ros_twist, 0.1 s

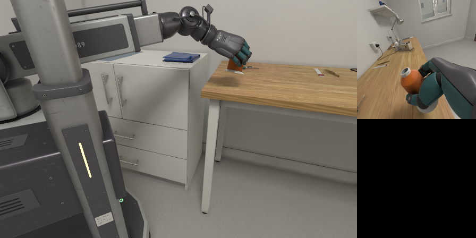R -6 -727 882, 28 -73 -62, -93 -37 1, 45, tips 15 15 122, 21 74 123, 4 76 123, -12 77 120, -28 70 107. Camera -556 -218 1013, 79 -37 -49, -43 -90 -1

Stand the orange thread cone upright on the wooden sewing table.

twist: {linear: {x: 0.018, y: -0.104, z: -0.014}, angular: {x: -0.38, y: -0.17, z: -0.32}}
gripper: {position: 0.030}
thumb: {thumb_x: 0.000, thumb_y: 0.000, thumb_z: 0.000}
index: {index_x: 0.000, index_y: 0.000, index_z: 0.000}
middle: {middle_x: 0.000, middle_y: 0.000, middle_z: 0.000}
ring: {ring_x: 0.000, ring_y: 0.000, ring_z: 0.000}
little: {little_x: 0.000, little_y: 0.000, little_z: 0.000}
